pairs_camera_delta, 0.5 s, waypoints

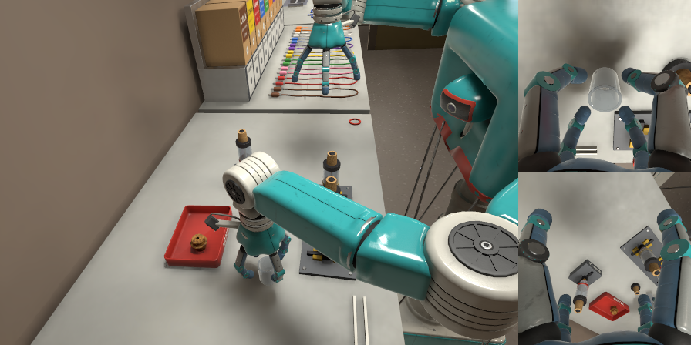R 159 -230 748, 10 77 63, -16 63 -76, 126, tips 0 -73 123, 72 0 123, 0 72 123, -72 0 123. L 11 177 605, 10 78 62, -54 -48 69, 52, tips 0 33 123, 33 0 123, 0 -33 123, -33 0 123. Base. Camera 564, -10 -77 -63

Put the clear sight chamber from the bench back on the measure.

R: position x=+0 y=+0 z=+0 | L: position x=+0 y=+8 z=+7 rotation rx=+0.0 ry=+0.0 rz=+0.1 grip=-4 thumb thumb_x=+0 thumb_y=-5 thumb_z=+0 index index_x=-4 index_y=+0 index_z=+0 middle middle_x=+0 middle_y=+4 middle_z=+0 ring ring_x=+4 ring_y=+0 ring_z=+0 | base forward=+0 left=+0 turn_left=+0.0
